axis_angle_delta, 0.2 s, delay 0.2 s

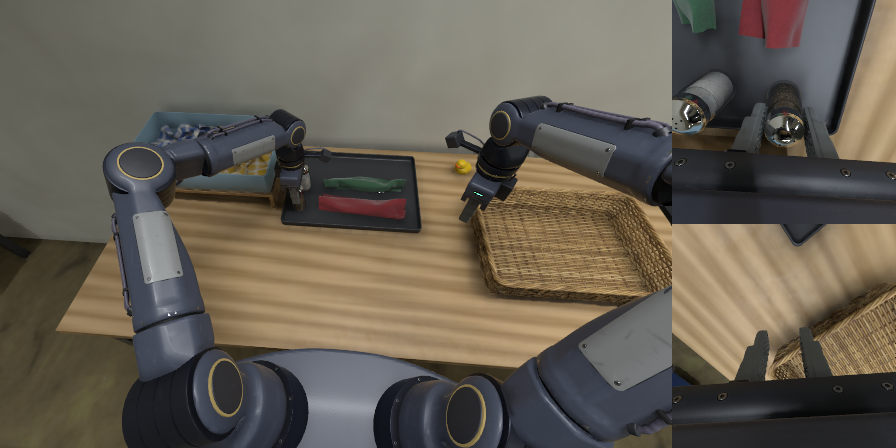R 460 -245 202, 0 0 -100, 85 -52 0, 30. L 595 165 59, -1 0 -100, -100 -1 1, 37. Base. Head 5 55. Camera 45 6 713, 57 5 -82, 9 -100 0

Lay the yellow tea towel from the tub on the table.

right position: 0.0 0.0 0.0
left position: 0.0 0.1 -0.2; gripper: 5.6
base: 0.0 0.0 0.0
head: 0.1 0.0
